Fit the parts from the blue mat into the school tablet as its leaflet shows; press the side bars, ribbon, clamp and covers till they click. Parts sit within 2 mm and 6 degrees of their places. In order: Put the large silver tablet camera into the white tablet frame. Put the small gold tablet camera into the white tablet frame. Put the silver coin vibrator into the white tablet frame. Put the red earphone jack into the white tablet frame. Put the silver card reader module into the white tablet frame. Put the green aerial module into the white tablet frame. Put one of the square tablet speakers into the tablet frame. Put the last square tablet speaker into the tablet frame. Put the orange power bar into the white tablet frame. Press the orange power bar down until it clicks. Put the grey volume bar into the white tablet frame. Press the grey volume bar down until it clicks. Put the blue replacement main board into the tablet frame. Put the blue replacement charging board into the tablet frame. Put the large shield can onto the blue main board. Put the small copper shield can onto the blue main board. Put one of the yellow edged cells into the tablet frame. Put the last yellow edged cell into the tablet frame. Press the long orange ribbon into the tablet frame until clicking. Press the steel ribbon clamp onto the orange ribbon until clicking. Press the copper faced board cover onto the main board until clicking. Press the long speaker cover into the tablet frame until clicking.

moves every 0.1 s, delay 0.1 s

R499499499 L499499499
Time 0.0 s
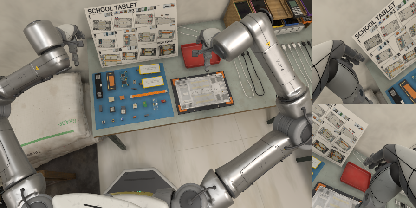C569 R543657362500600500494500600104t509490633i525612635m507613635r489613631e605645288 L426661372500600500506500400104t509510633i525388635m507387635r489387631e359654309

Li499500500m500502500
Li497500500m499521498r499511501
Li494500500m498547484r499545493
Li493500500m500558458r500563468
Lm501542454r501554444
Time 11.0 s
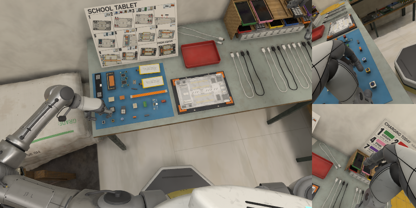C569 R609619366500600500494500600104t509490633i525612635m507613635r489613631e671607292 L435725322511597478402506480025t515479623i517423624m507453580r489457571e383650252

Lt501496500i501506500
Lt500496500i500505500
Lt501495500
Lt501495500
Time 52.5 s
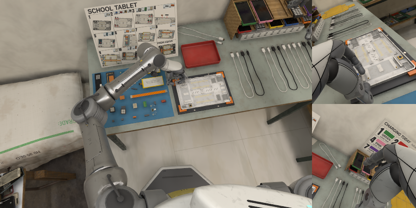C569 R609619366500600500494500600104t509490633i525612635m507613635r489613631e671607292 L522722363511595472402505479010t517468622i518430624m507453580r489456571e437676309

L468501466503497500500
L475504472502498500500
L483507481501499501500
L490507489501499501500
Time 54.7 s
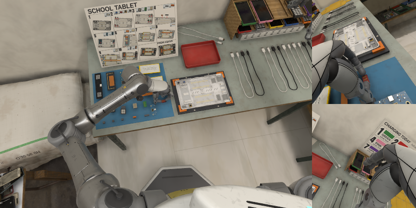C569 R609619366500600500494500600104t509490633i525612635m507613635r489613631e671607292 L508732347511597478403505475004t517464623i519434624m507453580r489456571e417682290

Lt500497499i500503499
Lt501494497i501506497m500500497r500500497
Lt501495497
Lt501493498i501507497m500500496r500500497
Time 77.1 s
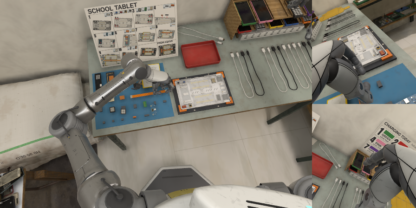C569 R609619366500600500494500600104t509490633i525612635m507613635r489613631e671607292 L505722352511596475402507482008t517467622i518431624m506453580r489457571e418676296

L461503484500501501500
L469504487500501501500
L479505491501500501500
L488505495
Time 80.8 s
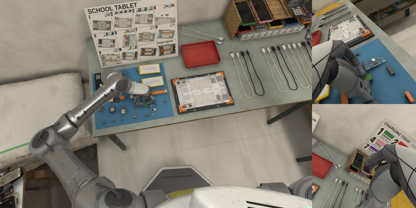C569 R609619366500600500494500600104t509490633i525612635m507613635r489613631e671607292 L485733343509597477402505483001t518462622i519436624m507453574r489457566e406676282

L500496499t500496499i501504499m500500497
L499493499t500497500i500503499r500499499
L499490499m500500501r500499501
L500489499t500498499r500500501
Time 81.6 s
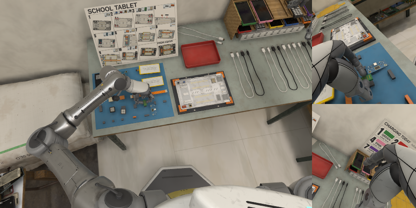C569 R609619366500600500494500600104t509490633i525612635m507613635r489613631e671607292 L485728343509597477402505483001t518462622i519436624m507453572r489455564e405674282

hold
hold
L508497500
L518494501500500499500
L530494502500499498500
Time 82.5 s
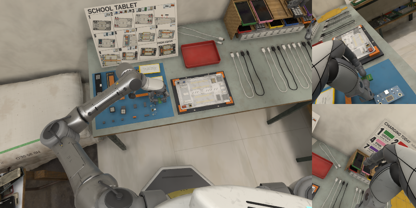C569 R609619366500600500494500600104t509490633i525612635m507613635r489613631e671607292 L506725345512597477402509483001t518462622i519436624m507453573r489455564e413678289

L551496504501499497500
L550498504501499497500t499497499i501504498r500500501
L551498505t499496499i501505498
L551499504502499498500t499496499m500500499r500500499
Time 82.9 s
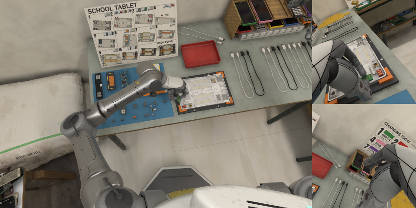C569 R609619366500600500494500600104t509490633i525612635m507613635r489613631e671607292 L528724347516596478402512482001t518462622i519436624m507453573r489455565e427683298

L550499504502499497500t499495499i501506498
L550500504501499497500t499495498i501506497m500499498r500499498
L550500504501499497500t499495498r500499498
L549502504502499497500t499495498
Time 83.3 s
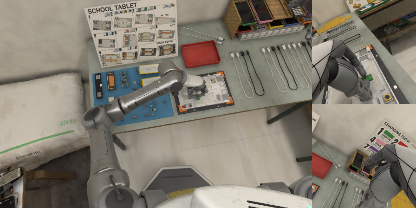C569 R609619366500600500494500600104t509490633i525612635m507613635r489613631e671607292 L551724349519596478403515481001t518461622i519436624m507452571r489454563e443686305

L547503504502499497500t499495498m500500499
L540505503502499497500t499496498
L532506503502499497500t499496499
L521507502t499495499
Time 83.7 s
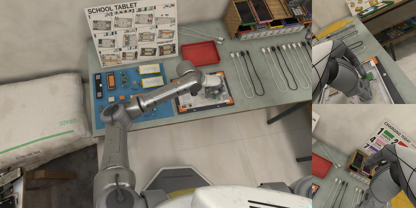C569 R609619366500600500494500600104t509490633i525612635m507613635r489613631e671607292 L571726350523595480404519481001t518462622i519437624m507452570r489454562e460689309

L512508501t499495499
L505506500t499496499i501505498
L501503499t499497499i501503498m500500501r500501501
Lt499497499m500500502r500501502
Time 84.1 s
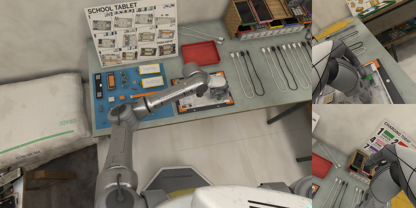C569 R609619366500600500494500600104t509490633i525612635m507613635r489613631e671607292 L577729351524595481404520480001t518461622i519437624m507452570r489454562e467690309

L499499499500500499500t499497499m500501503
L499499499t499497499r500500502
Lt499497499
Lt499497499i500504499
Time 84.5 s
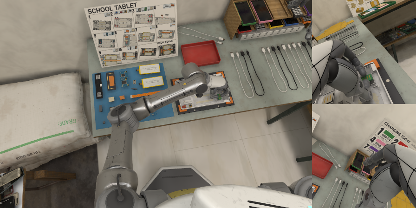C569 R609619366500600500494500600104t509490633i525612635m507613635r489613631e671607292 L577729351525595480404521480001t518461622i519436624m507453573r489455564e467691309

Lt499497499
Lt499497499
Lt499497499m500500501r500501500
Lt499497499
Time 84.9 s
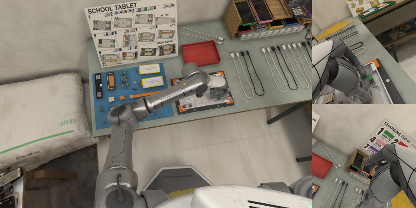C569 R609619366500600500494500600104t509490633i525612635m507613635r489613631e671607292 L576729351525595480404521480001t518461622i519436624m507453573r489456565e467691309

Lt499497499
Lt499497499
L498499498t499497499
Lt499497499
Lt499497499
Lt499497499
Lt499497499
L500499500498501501500t499497499
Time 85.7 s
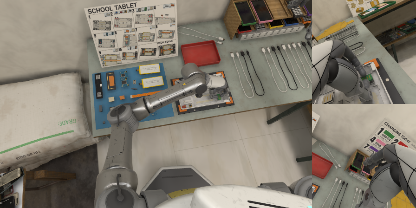C569 R609619366500600500494500600104t509490633i525612635m507613635r489613631e671607292 L576729351525595480404521480001t518461622i519436624m507453573r489456565e466691309

L500499500493502502500t499497499
L500500501490503503500t499497499
L500500501489504503500t499497499
L500499501491504502500t499497499
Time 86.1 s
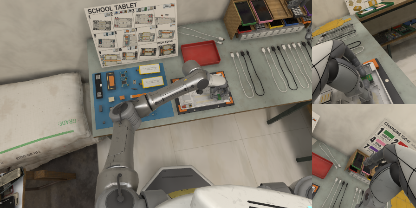C569 R609619366500600500494500600104t509490633i525612635m507613635r489613631e671607292 L576730351522593471403517481001t518461622i519436624m507453573r489456565e470688311

Lt499497499
L499500499t499497499
L499502498t499497499
L499503498t499497499
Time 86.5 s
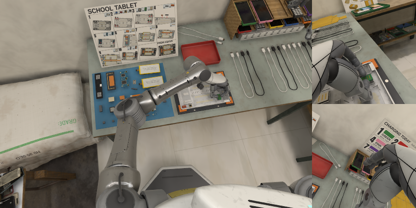C569 R609619366500600500494500600104t509490633i525612635m507613635r489613631e671607292 L576730351519591463402513484001t518461622i519436624m507453573r489456565e473686313

L499502499t499497499
L498500500t499497499
L497500500t499498499
L497500500501500501500t499498500i501504498
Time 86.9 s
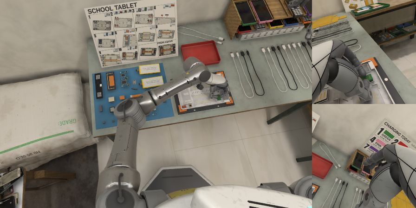C569 R609619366500600500494500600104t509490633i525612635m507613635r489613631e671607292 L576731351519591463402513484000t518461622i519436624m507453573r489456565e473686313

L499500500502500504500t499498500e502493505
L500500499502500506500t499498500
L500500498503499506500t498498500
L501500498503500505500t498498499i500505497m500499499
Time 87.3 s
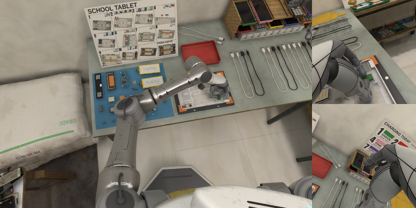C569 R609619366500600500494500600104t509490633i525612635m507613635r489613631e671607292 L576731351514593465402509484000t518461622i519436624m507453574r489456565e474684314

Lt499497499i501506497r500499499
Lt499496499m500499498
Lt498496499m500500498r500499498
Lt499496499m500500498
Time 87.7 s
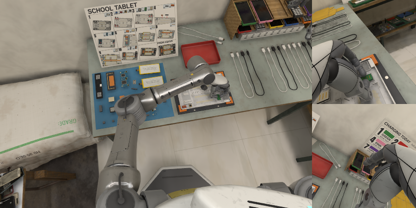C569 R609619366500600500494500600104t509490633i525612635m507613635r489613631e671607292 L576731351510594468401504484001t518461622i519437624m507452572r489455564e474683315

Lt499496499
Lt499496499m500500499r500500499
Lt499498500i500503499
Lt500501500i500500501m500500501r500500501
Li500499500m500500501r500500501
Lt500501500
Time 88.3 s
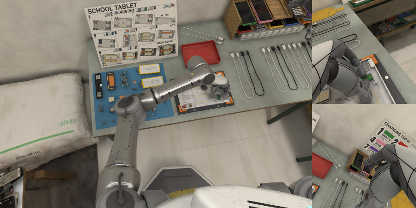C569 R609619366500600500494500600104t509490633i525612635m507613635r489613631e671607292 L576731351510594468401505484001t518461622i519437624m507452570r489455562e474683315

Lt500501500i500498500
Lt500502500i500497500
hold
Lt500503500
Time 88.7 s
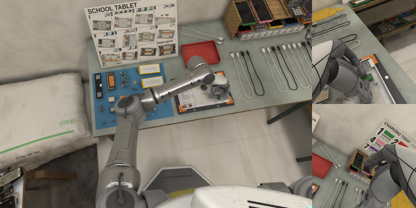C569 R609619366500600500494500600104t509490633i525612635m507613635r489613631e671607292 L576731351510594468401505484002t518462621i519436624m507452571r489455563e474683315

Lt500501500i499497501
L500496499
L500493499t500499500
L499491500m500500501r500500501
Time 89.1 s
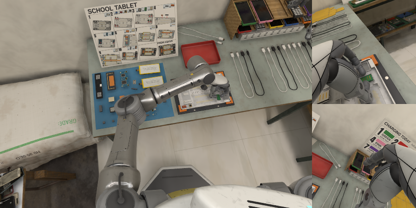C569 R609619366500600500494500600104t509490633i525612635m507613635r489613631e671607292 L576731351510594468401505484006t517464621i518433624m507452571r489455563e474683315

L497489501t500500501i500501500m500501505r500501504
L496488503t500501501m500500506r500501505
L496490504m500500506r500501505
L497493502m500501504r500501504
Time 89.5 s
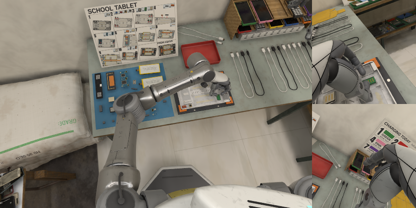C569 R609619366500600500494500600104t509490633i525612635m507613635r489613631e671607292 L575727352510594468401505484005t517464622i518433624m507453576r489456567e473681316

Lm500500502
Lm500500502
Lr500500501
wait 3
L491497497501500500500t499504500i499497499
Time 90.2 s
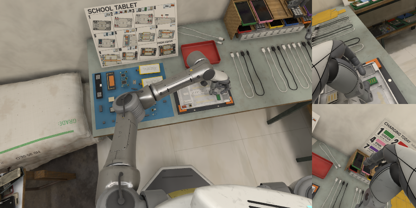C569 R609619366500600500494500600104t509490633i525612635m507613635r489613631e671607292 L575726353510594468401505484005t517465622i518433624m507453580r489456571e473680317

L480495495502501501500t499507500i499494499
L468494493504501501500
L458495491505502502500
L451496489504502502500
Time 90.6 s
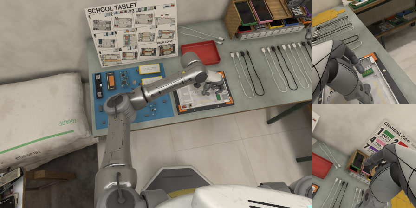C569 R609619366500600500494500600104t509490633i525612635m507613635r489613631e671607292 L565724351508596472401504485014t516471622i518428623m507453580r489456571e465680315

L448496489504502502500
L447497488504502502500e454495486
L447498488504502502500
L447499489504502502500
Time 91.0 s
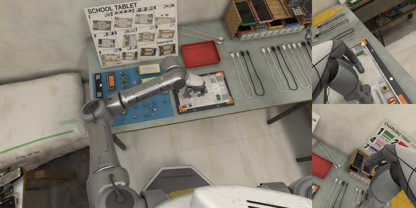C569 R609619366500600500494500600104t509490633i525612635m507613635r489613631e671607292 L542723347505598480401503488015t516471622i518427623m507453580r489456571e444680310

L447498489504503502500
L447498489504503502500
L447499489504502502500
L446499489504502501500
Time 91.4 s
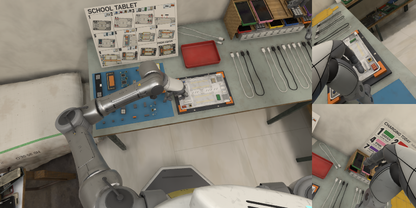C569 R609619366500600500494500600104t509490633i525612635m507613635r489613631e671607292 L519722344502599487400501491015t516471622i518427623m507453580r489456571e424677300

L446500488504502501500
L447500489505502502500
L447500489505502502500
L447501489504502502500
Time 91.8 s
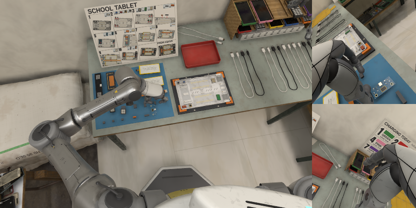C569 R609619366500600500494500600104t509490633i525612635m507613635r489613631e671607292 L495722340500600495400500494015t516471622i518427623m507453580r489456571e407672287

L447502489504502502500
L449502489504502501500
L452502490505502501500
L458503491505502502500
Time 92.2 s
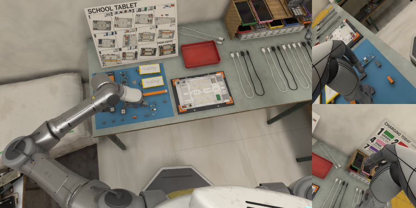C569 R609619366500600500494500600104t509490633i525612635m507613635r489613631e671607292 L472723336499600502400499497015t516471622i518427623m507453580r489456571e394665272

L467504492504502502500
L478504495503501501500
L487505497502501501500
L494503498
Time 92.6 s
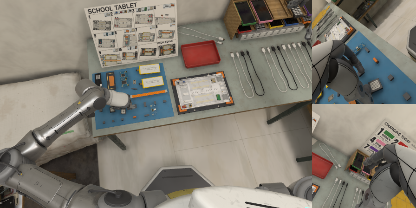C569 R609619366500600500494500600104t509490633i525612635m507613635r489613631e671607292 L459725334498600509400498499015t516471622i518427623m507453580r489456571e388659262

hold
L500499499
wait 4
L501499500
L502499500
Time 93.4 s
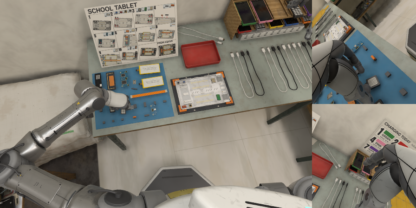C569 R609619366500600500494500600104t509490633i525612635m507613635r489613631e671607292 L458726334497600509400497499015t516471622i518427623m507453580r489456571e388659261

hold
hold
hold
L500505497
L500511496
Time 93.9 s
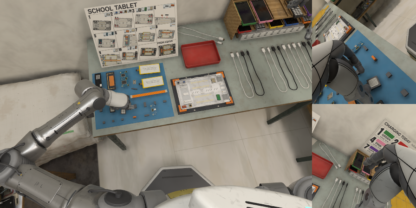C569 R609619366500600500494500600104t509490633i525612635m507613635r489613631e671607292 L459726334497600509400497499015t516471622i518427623m507453580r489456571e388659261

L500513497500499501500
L499512498
L499508498
L500505499
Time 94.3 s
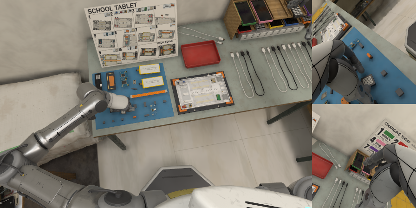C569 R609619366500600500494500600104t509490633i525612635m507613635r489613631e671607292 L459731333496600509400496499015t516471622i518427623m507453580r489456571e389662260

hold
hold
Lt500498500i500501500
Lt501495500i501504500
hold
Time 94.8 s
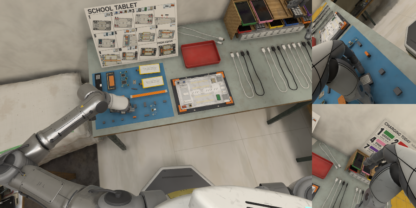C569 R609619366500600500494500600104t509490633i525612635m507613635r489613631e671607292 L459733333496600509400496499015t516471622i518427623m507453580r489456571e389663260

Lt501495500i501504500
Lt501495500i500504500
Lt500499500i499500500
Lt500496499i500503499m500500499r500500499
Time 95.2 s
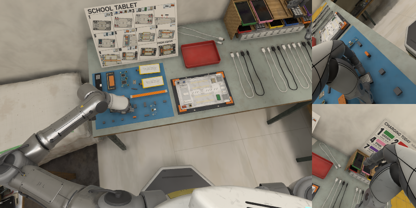C569 R609619366500600500494500600104t509490633i525612635m507613635r489613631e671607292 L459733333496600509400496498008t517467623i518431624m507453580r489456571e389663260

Lt500495498i500504498m500500496r500500497
Lt501494498i501505498
Lm500500496r500500497
Lm500500497r500500497
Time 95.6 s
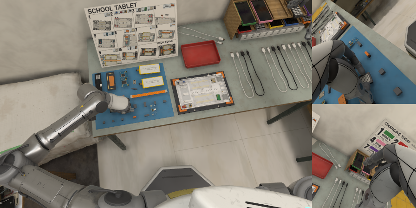C569 R609619366500600500494500600104t509490633i525612635m507613635r489613631e671607292 L459733333496600509400496499008t517467623i518431623m507453576r489456569e389663260

Lm500500497r500500497
Lt500494498m500500497r500499497
hold
L500498499t500494498m500500497r500499497
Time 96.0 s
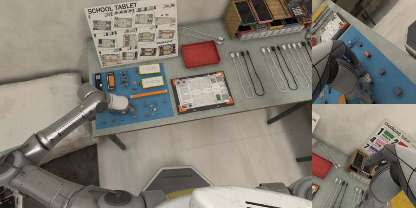C569 R609619366500600500494500600104t509490633i525612635m507613635r489613631e671607292 L459733333496600509400496499008t517467623i518431623m507453573r489456565e389663260

L500496498
L501493498
L501490498
L501490497
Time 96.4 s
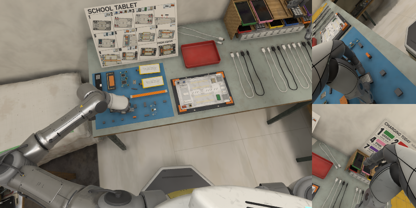C569 R609619366500600500494500600104t509490633i525612635m507613635r489613631e671607292 L459731333496600509400496499008t517466622i518431623m507453570r489455562e388662260

L500491497
L500494498
hold
hold
